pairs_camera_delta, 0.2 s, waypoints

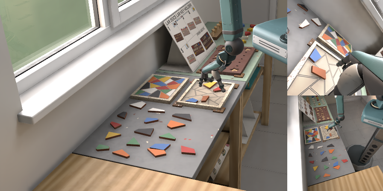R 299 -37 1837, 14 87 48, -75 -22 62, 71, tips 15 -12 123, 16 105 124, 6 44 74. Base. Camera 866, -8 -89 -44

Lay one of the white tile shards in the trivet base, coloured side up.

position x=-2 y=+1 z=+0 rotation rx=+0.3 ry=-0.8 rz=-0.8 grip=-9 thumb thumb_x=+0 thumb_y=+10 thumb_z=+1 index index_x=+0 index_y=-15 index_z=+1 middle middle_x=+0 middle_y=+0 middle_z=+0 | base forward=+0 left=+0 turn_left=+0.0
